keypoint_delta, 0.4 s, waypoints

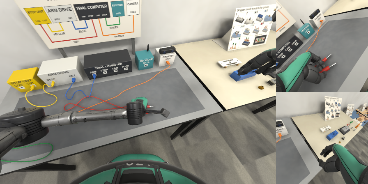R 406 290 306, -32 95 5, 70 20 68, 19, tips 17 49 121, 21 82 126, 4 83 125, -10 40 66, -21 39 59. L 30 513 249, 9 100 -2, -10 -1 -99, 7, tips 15 -35 124, 23 -58 125, 7 -55 125, -10 -40 63, -21 -40 56. Base. Head 0 49. Camera 528, 0 80 59, 100 0 0

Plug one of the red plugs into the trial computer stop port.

R500500500498500497504501504t500499500i500500500m500500501r500500499l500500499 L496479503503499504500500491t502482493i499509497m499508496r500500496l500500497 B500500500 E500500
